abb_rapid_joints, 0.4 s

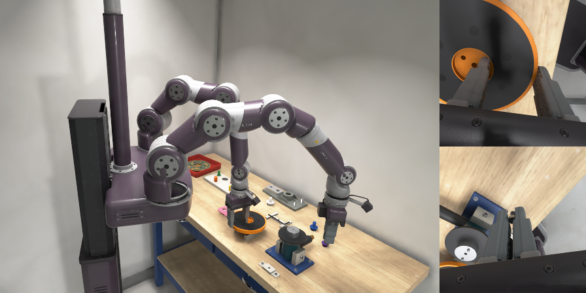R joints 11 48 22 66 0 44 -167, 546 -283 185, -1 0 -100, -39 -92 1, 9. L joints -29 41 41 91 0 7 132, 359 23 72, 1 -1 -100, -98 -22 -1, 56. Torso joints 828. Base. Camera -33 -990 787, 27 90 -35, 96 -27 4
T_ROB_R: MoveAbsJ [10.8,47.8,22.1,65.7,-0.4,44.5,-167.3], vmax, fine, tool0;
T_ROB_R: g_MoveTo 8.7;
T_ROB_L: MoveAbsJ [-29.1,40.8,41.1,90.6,0.0,6.7,131.6], vmax, fine, tool0;
T_ROB_L: g_MoveTo 55.6;
Set_torso [828.0];
Set_base [0.0,0.0,0.0];

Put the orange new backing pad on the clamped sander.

T_ROB_R: MoveAbsJ [10.8,47.9,22.1,65.6,-0.4,44.4,-167.3], vmax, fine, tool0;
T_ROB_R: g_MoveTo 0.5;
T_ROB_L: MoveAbsJ [-29.4,27.7,36.8,98.1,1.1,16.8,127.5], vmax, fine, tool0;
T_ROB_L: g_MoveTo 46.4;
Set_base [0.0,0.2,0.0];
